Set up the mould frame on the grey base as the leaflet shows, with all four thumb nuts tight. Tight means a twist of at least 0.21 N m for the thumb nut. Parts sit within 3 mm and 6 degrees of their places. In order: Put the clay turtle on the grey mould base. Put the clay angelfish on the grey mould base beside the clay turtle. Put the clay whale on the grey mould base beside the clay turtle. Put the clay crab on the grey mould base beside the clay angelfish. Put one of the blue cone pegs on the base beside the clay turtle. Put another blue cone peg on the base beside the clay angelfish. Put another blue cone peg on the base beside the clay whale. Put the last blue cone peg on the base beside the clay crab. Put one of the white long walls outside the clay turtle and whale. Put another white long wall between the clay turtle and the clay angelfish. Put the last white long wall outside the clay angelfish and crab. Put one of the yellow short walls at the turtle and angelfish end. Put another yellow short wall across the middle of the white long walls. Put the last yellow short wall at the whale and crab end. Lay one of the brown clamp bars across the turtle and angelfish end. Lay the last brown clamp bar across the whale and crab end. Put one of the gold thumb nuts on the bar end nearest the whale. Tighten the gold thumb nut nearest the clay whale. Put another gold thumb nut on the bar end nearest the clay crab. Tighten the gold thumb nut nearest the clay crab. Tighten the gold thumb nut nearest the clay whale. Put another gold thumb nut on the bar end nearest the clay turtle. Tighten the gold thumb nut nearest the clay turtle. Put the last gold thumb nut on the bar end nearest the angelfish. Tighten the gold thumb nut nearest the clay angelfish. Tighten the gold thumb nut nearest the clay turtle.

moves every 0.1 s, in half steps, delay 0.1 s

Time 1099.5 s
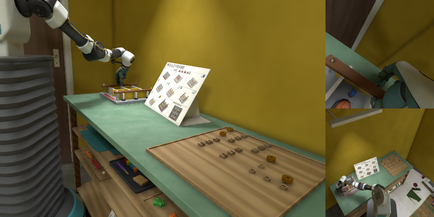C516 R424568645499600500444499583031t515524624i524570626m506570625r490542563l478540559e408514554

R497460456500504500500r500500502l500499501
R497476434
R494486416500506502500r500499501
R492492402500506502500r500499501
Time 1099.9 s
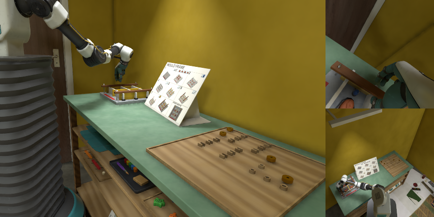C516 R423562634500600501446499584031t515524624i524570626m506570625r490541565l478539560e413524540

R490498390498508502500
R492500390498508502500r500499501
R493502392500508502500
R493504392500508500500
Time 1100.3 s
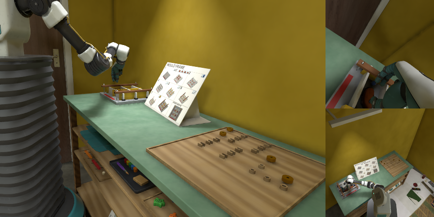C516 R421561613500600501451499587031t515524624i524570626m506570625r490540566l478539560e425528514

R491504406
R494502428498504502500
R497502456
R501502480
